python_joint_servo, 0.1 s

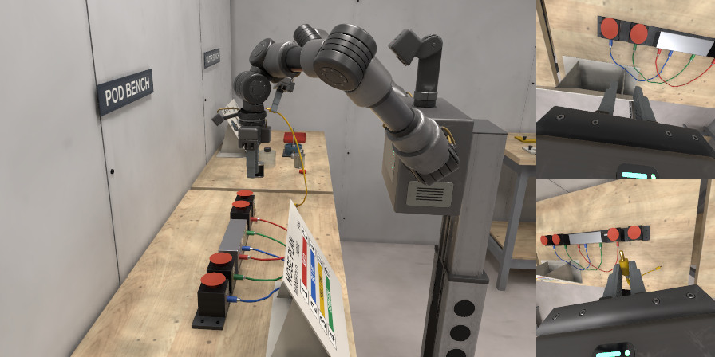R joints 145 45 -120 104 -67 33 -38, 526 -296 425, 28 27 -92, 23 -95 -21, 13. L joints 141 31 -128 99 -77 40 -32, 507 295 376, 0 0 -100, -2 -100 0, 28. Torso joints 829. Base. Camera 323 1368 733, 13 -94 -33, -99 -13 0
right.servo_j([2.529, 0.791, -2.100, 1.820, -1.171, 0.580, -0.667])
right.gripper.move(0.013)
left.servo_j([2.460, 0.535, -2.227, 1.734, -1.337, 0.705, -0.563])
left.gripper.move(0.028)
torso.move(0.829)
base.move(0.000, 0.000, 0.000)

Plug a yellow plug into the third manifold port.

right.servo_j([2.475, 0.737, -2.081, 1.852, -1.149, 0.548, -0.619])
right.gripper.move(0.000)
